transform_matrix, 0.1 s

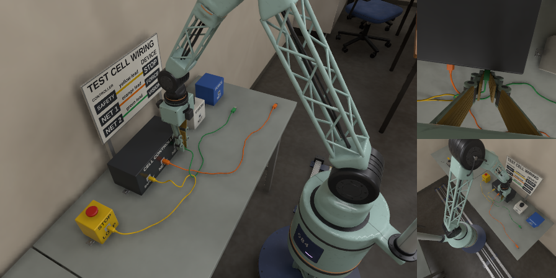R 346 -568 71, 0 0 -100, -86 -51 0, 15. Base. Camera 704 252 977, -37 -61 -70, -85 53 -2
matrix: 0.508 -0.862 -0.001 0.346 -0.862 -0.508 0.004 -0.568 -0.004 -0.001 -1.000 0.071; gripper: 0.015
base: 0.000 0.000 0.000

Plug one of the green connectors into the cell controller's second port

matrix: 0.508 -0.861 0.001 0.348 -0.861 -0.508 0.001 -0.573 0.000 -0.001 -1.000 0.070; gripper: 0.008
